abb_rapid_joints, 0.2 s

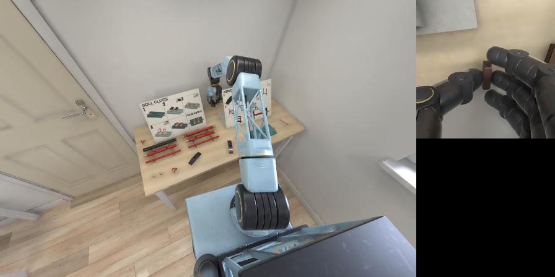R joints 15 64 14 61 -19 54 -82, 932 -136 83, 4 -6 -100, 10 99 -5, 7, tips 0 -14 176, 30 10 178, 0 16 178, -30 10 178. Torso joints 505. Base. Camera 10 183 907, 56 -16 -81, -27 -96 0
MoveAbsJ [14.6,64.5,13.8,61.1,-19.2,54.0,-82.0], vmax, fine, tool0;
g_MoveTo 6.7;
Set_thumb [0.0,-14.3,175.6];
Set_index [30.3,9.7,177.6];
Set_middle [0.0,15.7,178.2];
Set_ring [-30.3,9.7,177.6];
Set_torso [505.0];
Set_base [0.0,0.0,0.0];

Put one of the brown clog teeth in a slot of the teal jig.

MoveAbsJ [13.2,61.8,12.5,62.6,-18.3,55.7,-76.8], vmax, fine, tool0;
g_MoveTo 0.0;
Set_thumb [0.0,-7.8,173.0];
Set_index [30.3,7.5,176.9];
Set_middle [0.0,11.3,176.7];
Set_ring [-30.3,7.5,176.9];
